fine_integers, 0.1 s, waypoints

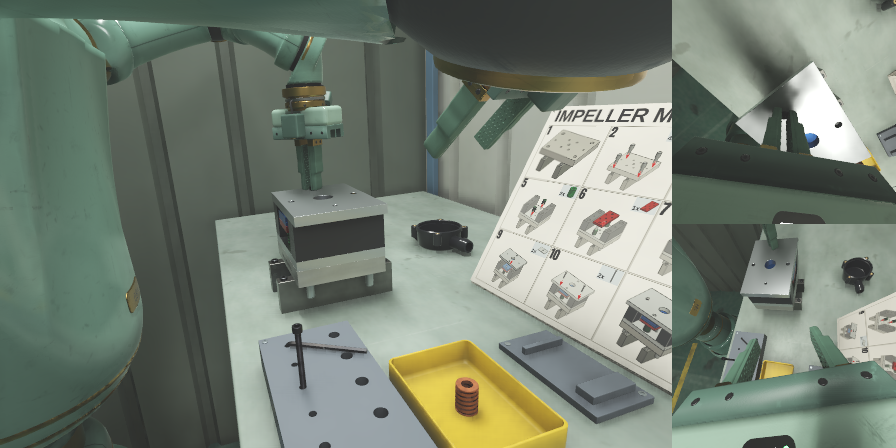R 510 -117 248, -23 67 -71, 95 32 0, 70. L 416 179 170, 0 0 -100, 63 -78 -1, 9. Base. Camera 265 -479 287, 26 92 -27, 95 -29 -7
51032,-11688,24815,-14242,-19786,-5845,6985,41623,17926,17017,-29584,-10412,11,853,0,0,0

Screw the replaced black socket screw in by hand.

50946,-11675,24833,-14229,-19805,-5853,6985,41604,17878,17061,-31211,-3811,46,1,-26,-48,1
